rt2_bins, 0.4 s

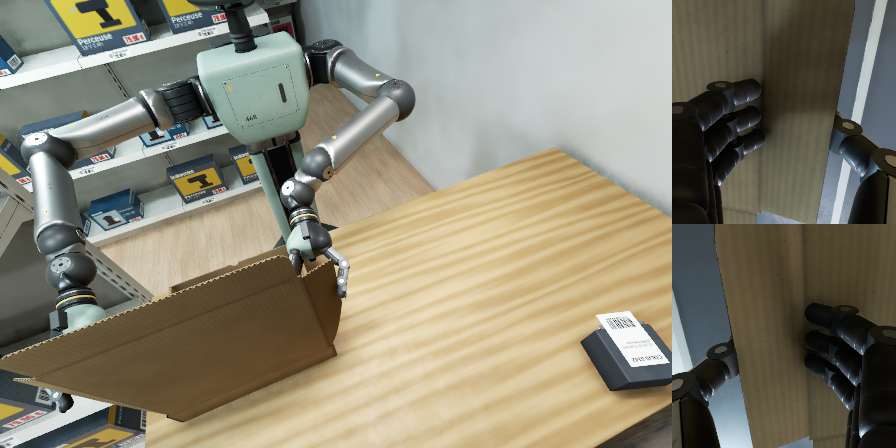R 787 -465 298, 96 13 -26, -13 99 1, 43, tips 0 -36 145, 23 25 146, 0 24 146, -23 23 146. L 786 -47 302, 96 -12 -25, 13 99 0, 46, tips 0 38 145, 23 -26 146, 0 -26 146, -23 -22 146. Base. Camera 1073 -58 805, -65 15 -74, 35 93 -12

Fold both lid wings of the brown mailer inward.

0 125 131 128 128 128 95 190 128 121 129 128 132 129 128 133 129 128 134 129 126 126 128 128 128 163 192 128 128 128 128 128 128 128 128 128 128 128 128 128 128 128
